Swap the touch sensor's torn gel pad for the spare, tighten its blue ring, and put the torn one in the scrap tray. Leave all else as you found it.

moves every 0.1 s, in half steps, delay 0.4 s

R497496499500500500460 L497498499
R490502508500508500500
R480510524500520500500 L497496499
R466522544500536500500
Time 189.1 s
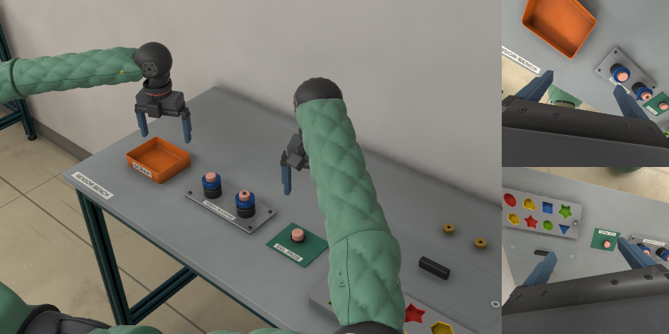C537 R523701484500600500405500531110e526664359 L434722574500600500595500469110e309685576

R454532562500552500500
R445540577500564500500
R441542583502568499500
R440542584502570499500
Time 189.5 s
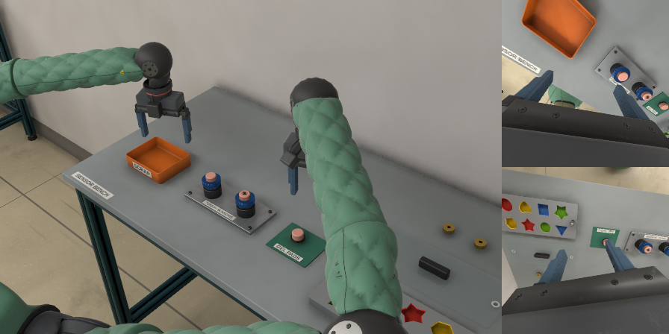C537 R521702486500600500407500538070e525661361 L434722574500600500595500469110e309685576

R440542584502570499500
R438544586502572499500e487458620
R440542584503570501500e522504614
R443546582503570501500e532526614
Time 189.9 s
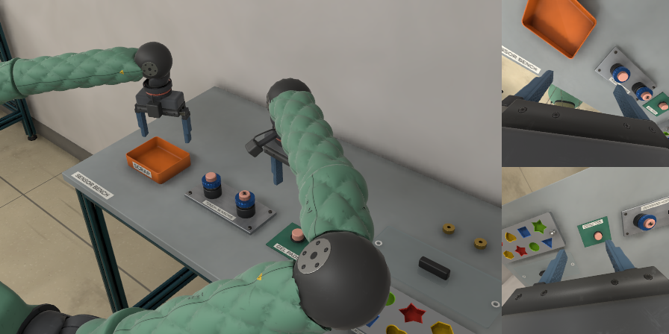C537 R509712504500600499437501577070e519643376 L434722575500600500595500469110e309685576

R445548581503570501500e529530618
R444552580503568501500e521528617
R446552572503564501500e514526611
R456546560502556499500e516532595
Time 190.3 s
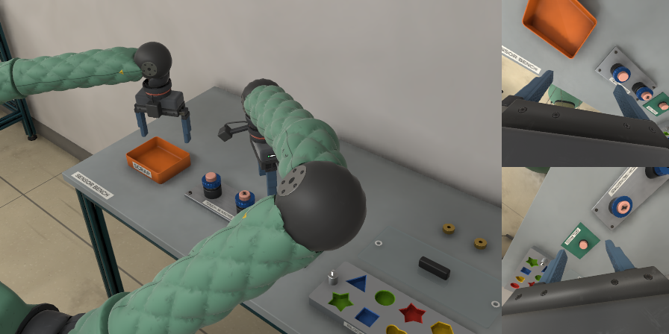C537 R497722522500600499484501599070e515633399 L434722575500600500595500469110e309684576

R468534544502542499500e517536573
R483518522503524501500e514528544
Re509518527
R496496500
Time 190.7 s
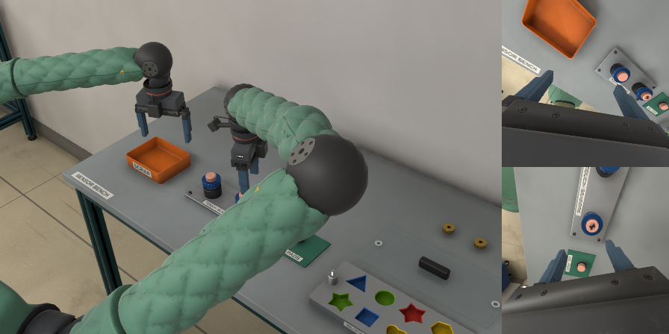C537 R486734539500600499532501595070e519638420 L434722574500600500595500469110e309684576

hold
hold
hold
hold
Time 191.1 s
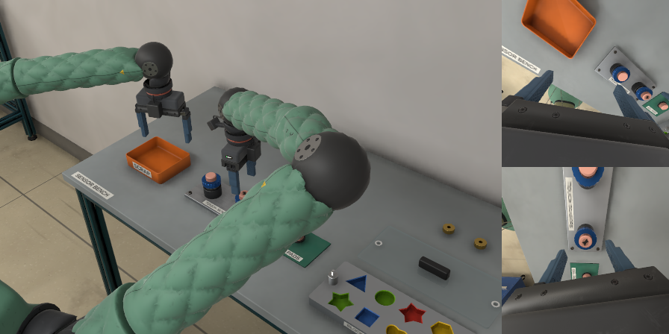C537 R483737543499600500546501589070e521642428 L435722574500600500595500469110e309684575

R497494497
hold
hold
hold
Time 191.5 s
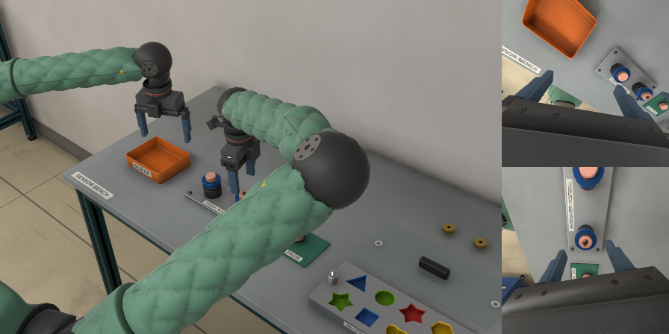C537 R483737543499600500546500589070e521642429 L434722574500600500595500469110e309684576

R497512499
R499530498
R499544498
R500548500
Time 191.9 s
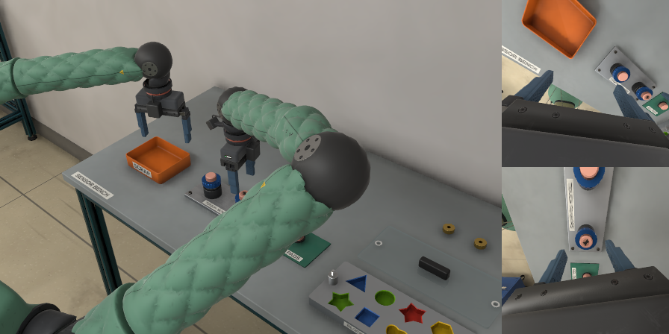C537 R483737543499600500546500589070e521642428 L434722574500600500595500469110e309684576

R499546498
R497534499
R497516499
R497504499
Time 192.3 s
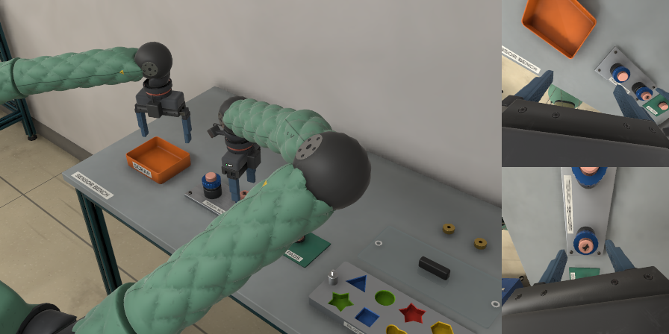C537 R483743543499600500546500589070e522643430 L434722574500600500595500469110e309684576

hold
R497496497499500498465
hold
R497496499
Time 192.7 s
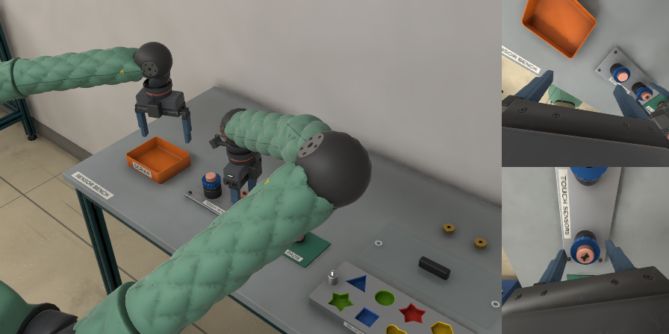C537 R483751543499600500546500589070e523645433 L434722574500600500595500469110e309684576

hold
hold
hold
hold
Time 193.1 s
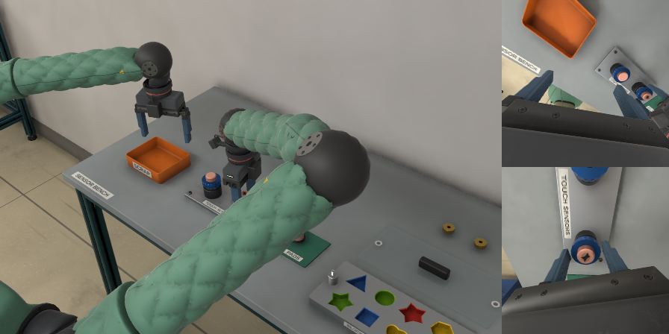C537 R483751543500600500546500589049e522645434 L434722574500600500595500469110e309684576

hold
R497496499500464500500
R497496499500426500500e532546508
R497496499501402502500
R497496499501392502500
R497496499500388500500
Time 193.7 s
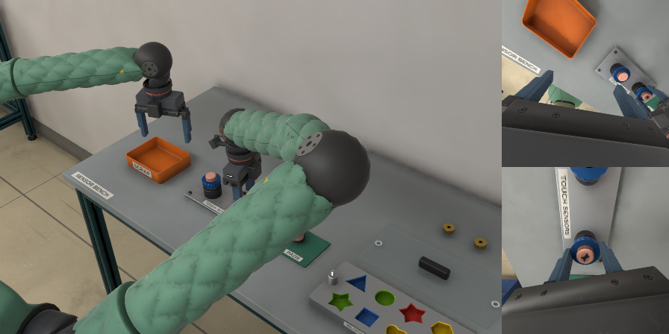C537 R483751543500600500544500590048e522645434 L434722574500600500595500469110e309684576

R497496499500388500500
R497496499501390502500
R497496499500388500500e522544510
R497496499500390500500
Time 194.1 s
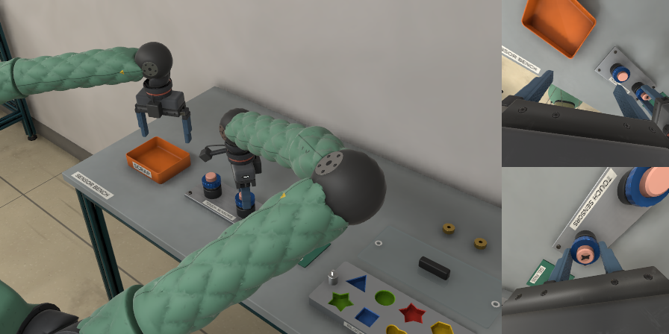C537 R483751543500600500483500599048e528654433 L435722574500600500595500469110e309684576

R497496499500388500500
R497496499500390500500e516536513
R497496499500390500500
R497496499500390500500
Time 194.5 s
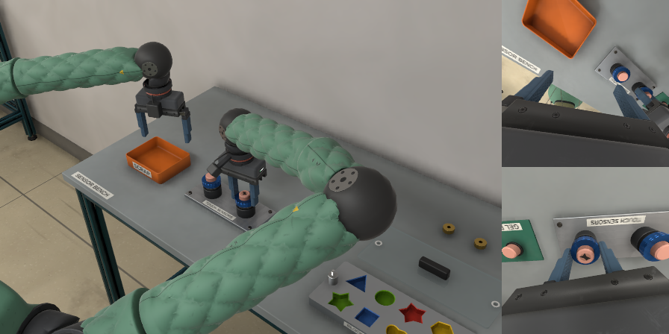C537 R483751543500600500411500545048e533661432 L434722574500600500595500469110e309684576

R497496499500388500500e510528513
R497496499500388500500
R497496499500390500500e510530513
R497496499500388500500
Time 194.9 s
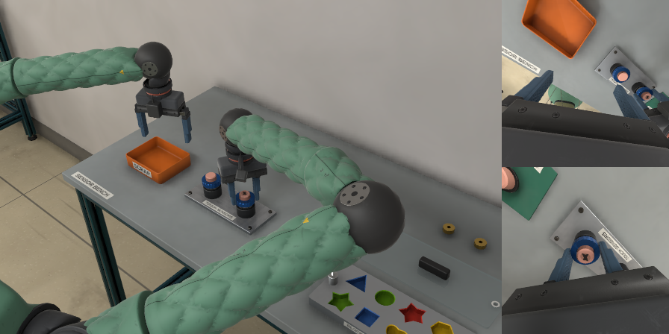C537 R483751543500600500406500465048e537668432 L434722574500600500595500469110e309684576

R497496499500388500500
R497496497500388500500e506524515
R497496497500390500500
R497496497500386500500e506524515
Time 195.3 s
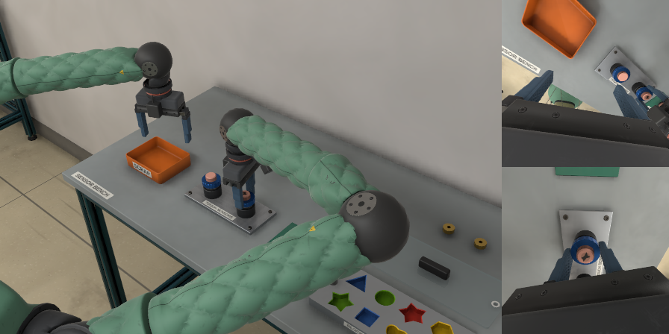C537 R483751543500600500462500407048e539674432 L434722574500600500595500469110e309684576

R497496497500392500500
R497496497500404500500e495494513
R497496497499426498500
R497496497500450500500
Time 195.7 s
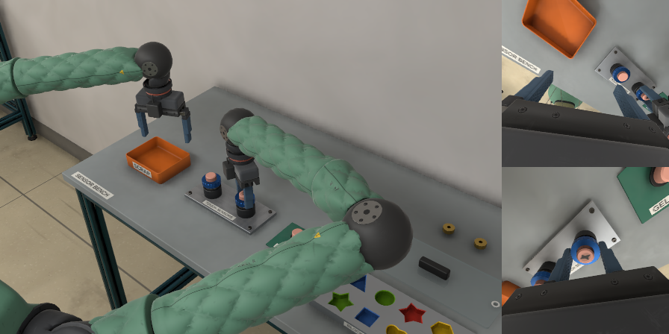C537 R483751543500600500543500409048e541678432 L434722574500600500595500469110e309684576

R497496497500470500514
R497496497499486498500
hold
R497496499500500500500
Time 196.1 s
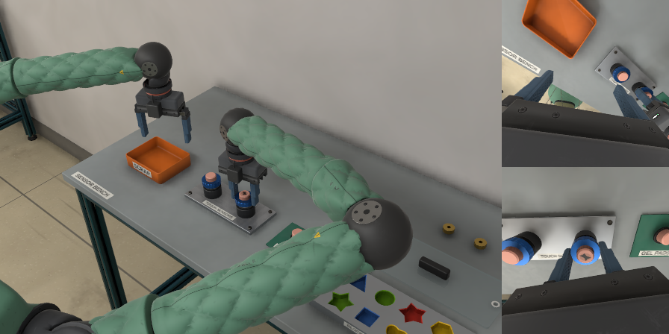C537 R483751543500600500588500453048e541678432 L434722574500600500595500469110e309684576

R497498499500506500500
R497498499500536500500 L497498499
R497498499500570500500
R497496499500594500500
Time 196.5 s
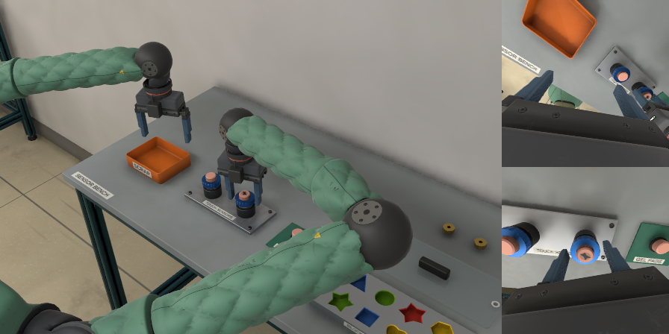C537 R483751543500600500592500462062e541678432 L434722574500600500595500469110e309684576

R497494499500608500500e491484510
R497496499500610500500
R499498498500610500500e490484513
R497496499499610498500
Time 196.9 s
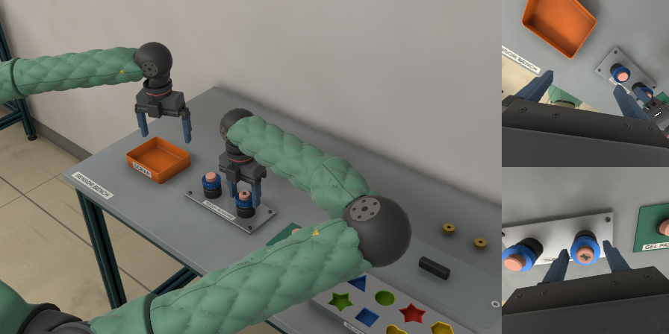C537 R483751543500600500573500432062e540677432 L434722574500600500595500469110e309684576

R497496499499612498500e488478514
R497494499500612500500
R498498496500610500500
R497496499500612500500e486474512
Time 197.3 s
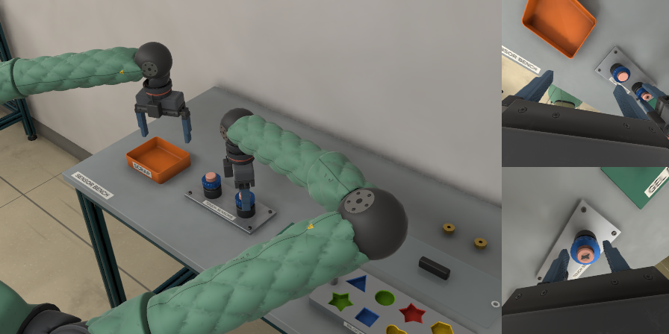C537 R483751543500600500511500401062e538672432 L434722574500600500595500469110e309684576

R497496499500612500500
R497496499500614500500
R497496499500610500500e481470517
R497496499500610500500
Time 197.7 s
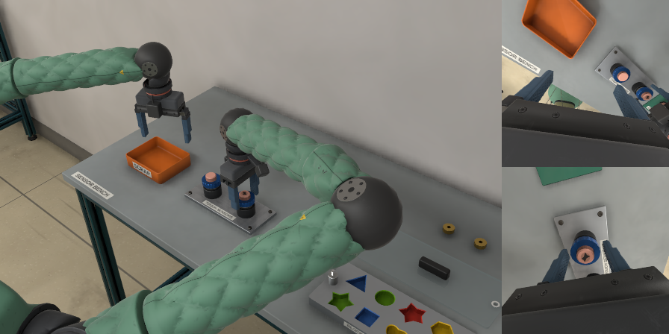C537 R483751543500600500427500432062e536666432 L434722574500600500595500469110e309684576

R499496498500612500500
R497496499499614498500e475466517
R497496499499612498500
R497496499500610500500
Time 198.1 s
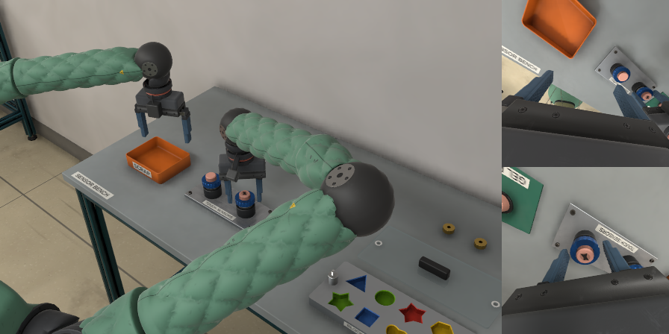C537 R483751543499600500400499508062e532659432 L434722574500600500595500469110e309684576

R497494497500612500500
R497496497500612500500
R497496499502608499500e464460524
R499496498500590500500e496500517
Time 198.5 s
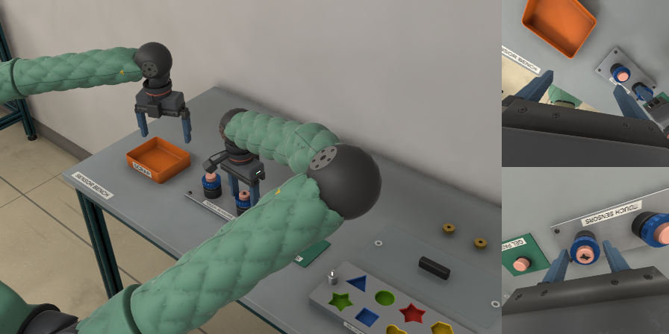C537 R483751543500600500439500580062e527651433 L434722574500600500595500469110e309684576

R499498498500570500500e526536511
R501500497500538500500e528540510
hold
R495496498500502500500
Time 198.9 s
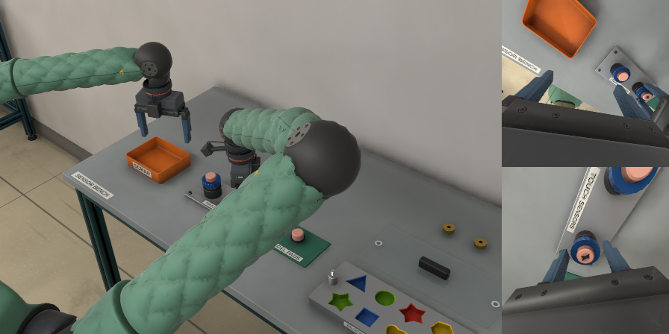C537 R483751543500600500506500600062e519640434 L434722574500600500595500469110e309684576

R493494499500500500473
hold
hold
hold
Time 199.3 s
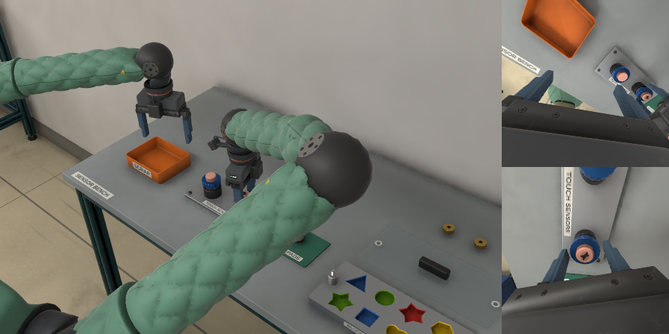C537 R484751543500600500538500593062e522645433 L435722574500600500595500469110e309684576

hold
hold
hold
hold
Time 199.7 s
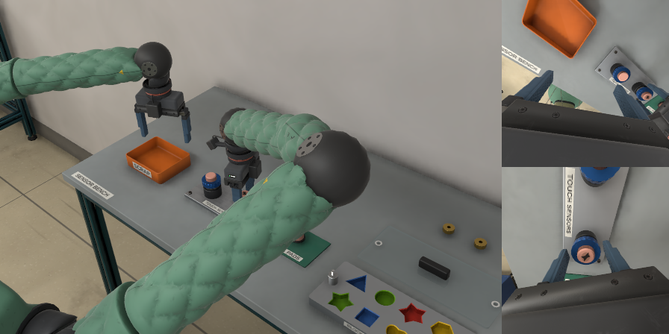C537 R483751543499600500538500593060e522645433 L434722574500600500595500469110e309684576

R497498499499464498500
R497496499499426498500
R497496499500402500500
R497496499500394500500
R497496499500388500500e532554510
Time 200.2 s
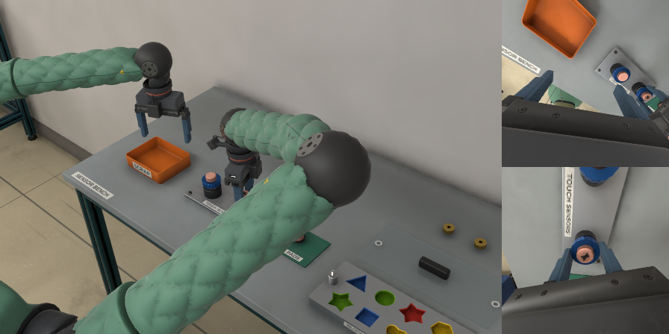C537 R483751543499600500538500593048e522645433 L434722574500600500595500469110e309684576

R497496499500390500500
R497496499500390500500
R497496499500390500500
R497496499500390500500e520542511
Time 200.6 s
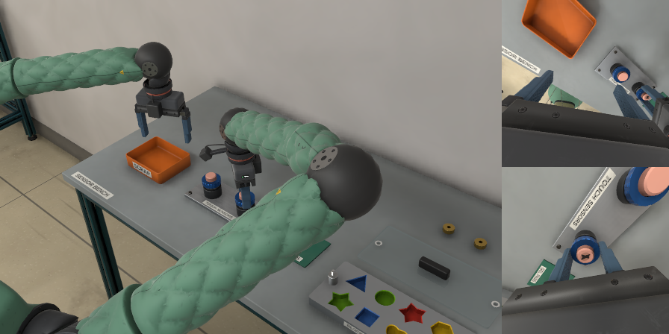C537 R483751543500600500474500597048e528652433 L434722574500600500595500469110e309684576

R497496499500388500500
R497496499500388500500
R497496499500388500500
R497496499500388500500e514534514
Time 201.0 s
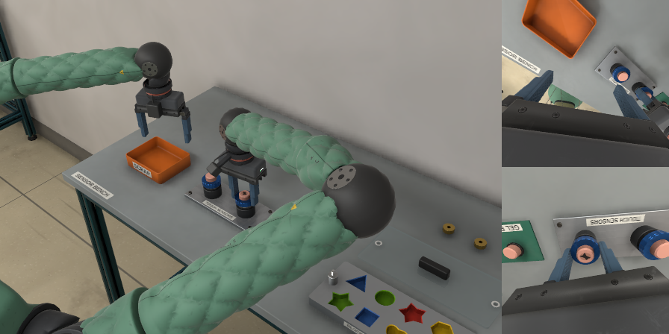C537 R483751543500600500417500556048e533661432 L434722574500600500595500469110e309684576

R497496499500388500500
R497496499500388500500
R497496499500390500500e510528513
R497496499500390500500
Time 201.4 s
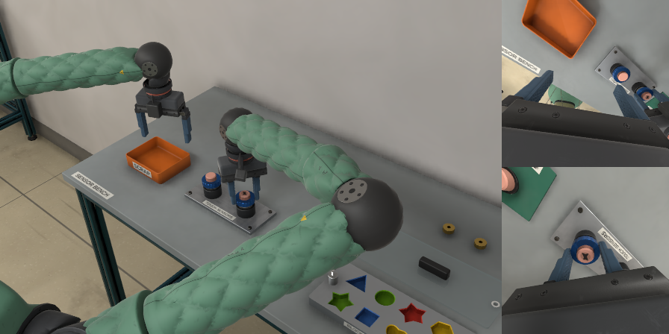C537 R483751543500600500406500466048e536667432 L434722574500600500595500469110e309684576

R497496497500388500500e508528514
R497496497500388500500
R497496497500390500500
R497496497500388500500e505522513
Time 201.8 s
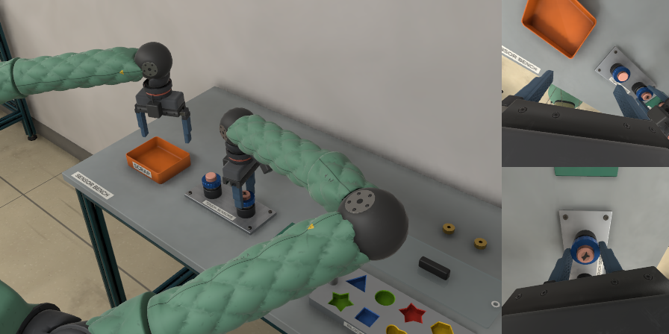C537 R483751543500600500452500412048e539673432 L434722574500600500595500469110e309684576

R497496499500390500500
R497496499500408500500e495494513
R497496497500426500500
R497496497500450500500
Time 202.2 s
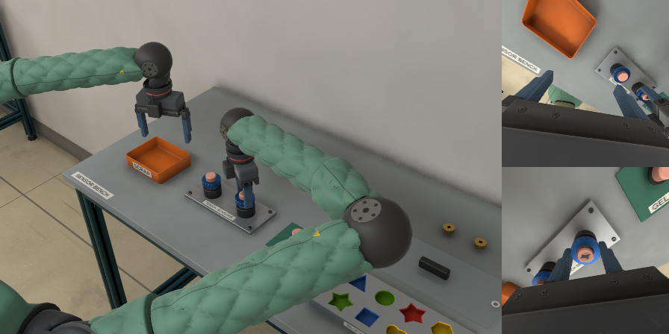C537 R483751543500600500541500409048e541677432 L434722574500600500595500469110e309684576

R497496497500470500514
R497498497500486500500
hold
R497496499
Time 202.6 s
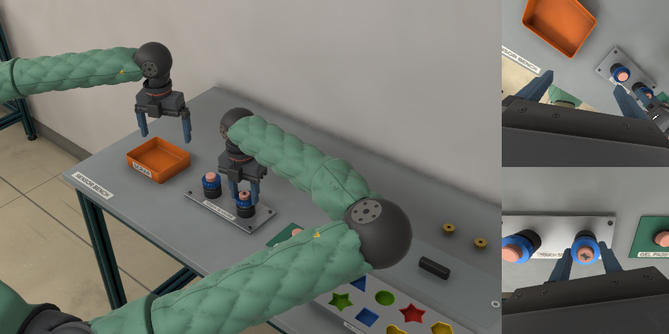C537 R483750543500600500588500452048e541678432 L434722574500600500595500469110e309684576

R498496501500506500500
R497498499500536500500
R497498499500570500500
R497496499499594498500
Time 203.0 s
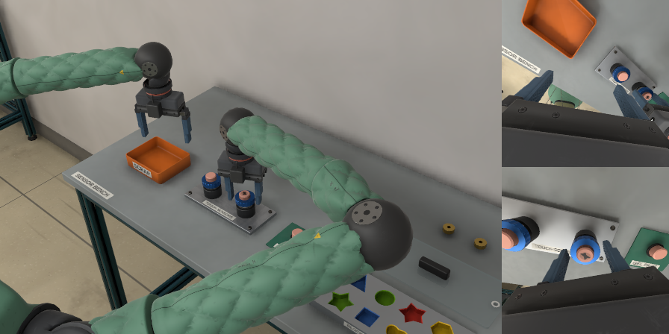C537 R483751543500600500596500470062e541678432 L434722574500600500595500469110e309684576

R497494499499608498500e490482513
R497496499500610500500
R499496498500614500500
R497496499500610500500e490480513
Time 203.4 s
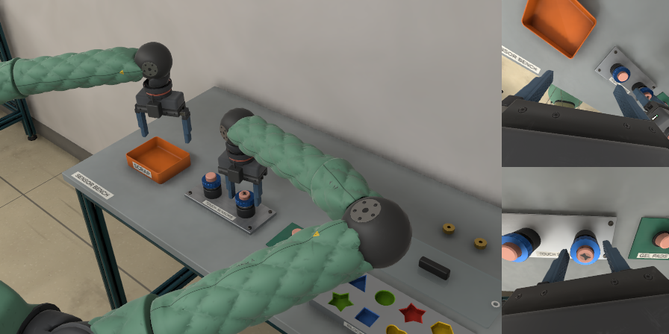C537 R483751543499600500585501447062e540677432 L434722574500600500595500469110e309684576

R497496499500612500500
R497496499500610500500
R499496498499612498500e486476512
R497496497499610498500
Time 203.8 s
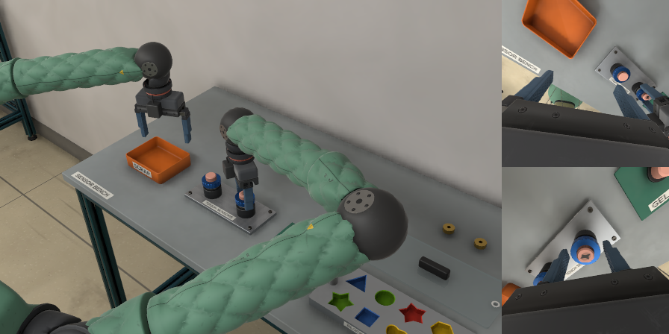C537 R483751543500600500529500404062e538671432 L434722574500600500595500469110e309684576

R497496497500612500500
R497496499500614500500e484472513
R497496499500610500500
R497496499500612500500
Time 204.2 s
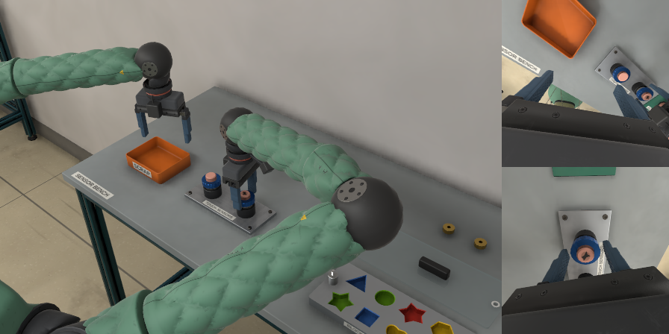C537 R483751543500600500441500419062e536666432 L434722574500600500595500469110e309684576

R497496499500612500500
R497496499500614500500
R499496498500612500500e473464518
R497496499500612500500
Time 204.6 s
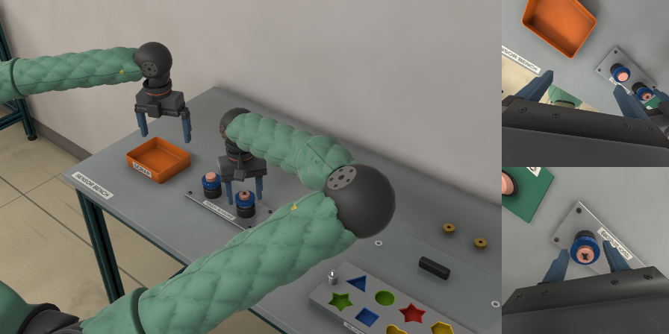C537 R483751543500600500401500490062e532659432 L434722574500600500595500469110e309684576

R497496499500612500500
R497496499499610498500
R497496499499608498500e465464525
R497496499500592500500e498502516
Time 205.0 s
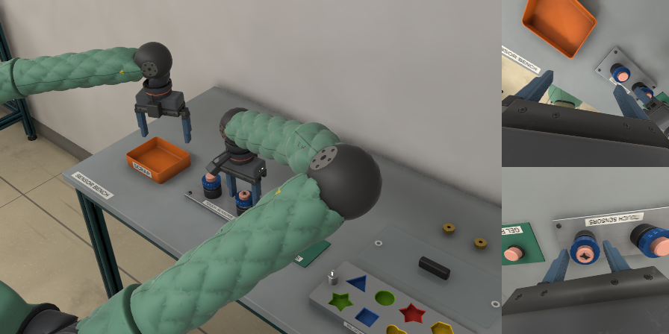C537 R483751543500600500425500566062e526650433 L434722574500600500595500469110e309684576

R498498496500568500500e529538507
R501498497500538500500e527536508
hold
hold
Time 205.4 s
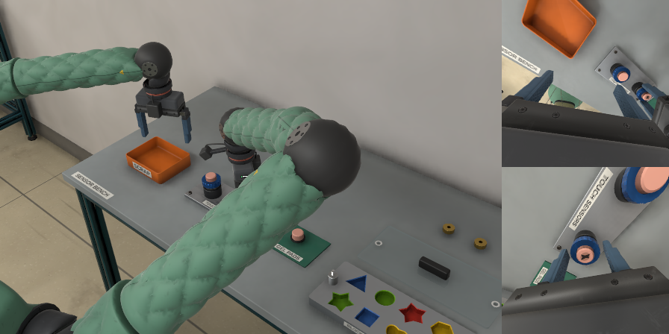C537 R483751543500600500488500599062e518639435 L434722574500600500595500469110e309684576

R495496498500498500473
hold
hold
hold
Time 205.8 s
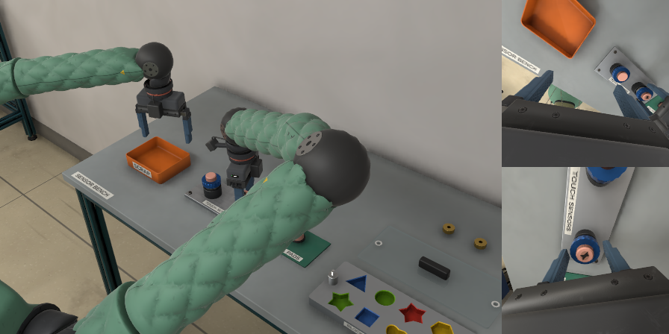C537 R484751543500600500530500595062e522644433 L435722574500600500595500469110e309684576

hold
hold
R497498499500464500500
R497498499502428499500
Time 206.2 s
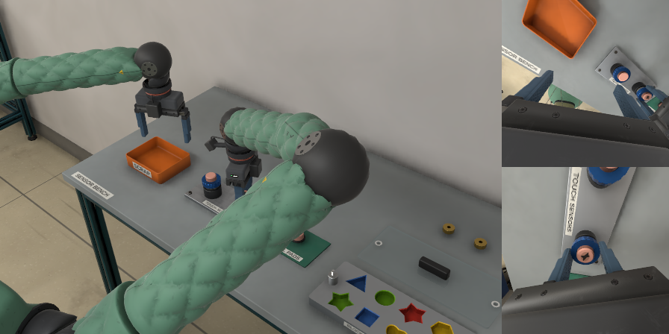C537 R483750543499600500529500596048e522644433 L434722574500600500595500469110e309684576

R499498498502406499500
R499498498500394500500
R497498499500388500500
R497498499502386499500e530552509
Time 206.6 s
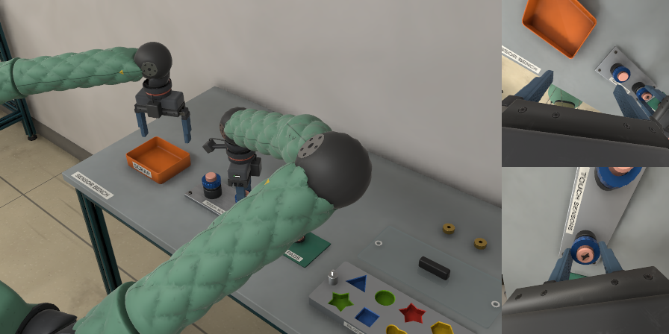C537 R483750543500600500519500598048e523646433 L434722574500600500595500469110e309684576

R497498499500386500500
R497498499500386500500
R497498499501390502500
R497498499500388500500e520542511
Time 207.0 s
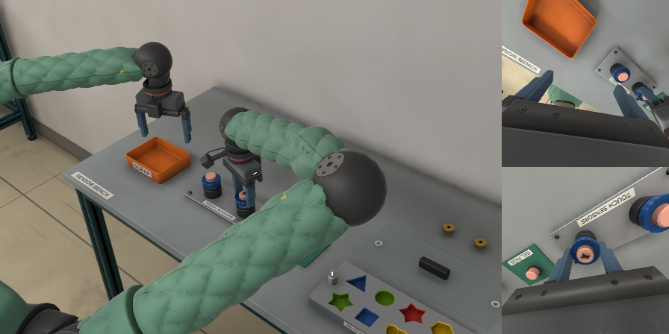C537 R483750543500600500440500580048e529654432 L434722574500600500595500469110e309684576

R497498499500388500500
R497498499501386502500
R497498499500388500500
R497498499500388500500e512534514
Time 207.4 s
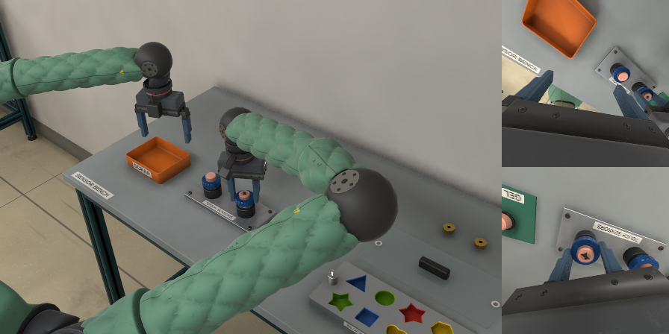C537 R483750543500600500400500509048e534662432 L434722574500600500595500469110e309684576

R496498500500390500500
R496498500500390500500
R496498500500386500500e510528513
R495498498500390500500
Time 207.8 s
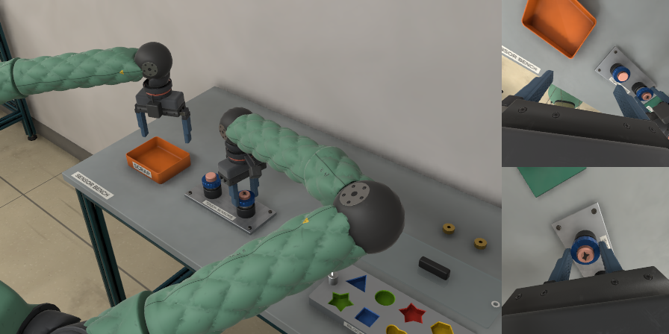C537 R483750543500600500427500432048e537668432 L434722574500600500595500469110e309684576

R497498497500388500500e508528514
R497498497500390500500
R497498497500390500500e506526515
R495498498500390500500
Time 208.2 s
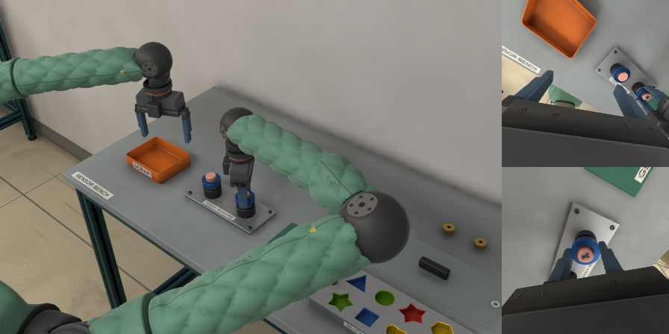C537 R483750543500600500501500400048e539674432 L434722574500600500595500469110e309684576

R495498498500404500500e495492513
R497498497500426500500
R497498497500450500500
R497498497500468500514
